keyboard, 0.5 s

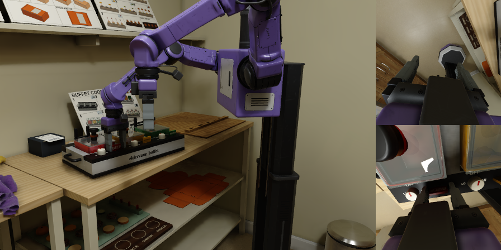R -282 376 1174, 1 100 1, 69 -1 72, 53. L -113 202 875, 0 100 0, -12 0 99, 94. Base. Camera 472, 0 24 97, 100 -1 0

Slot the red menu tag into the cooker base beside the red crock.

R> d17 r71 s16
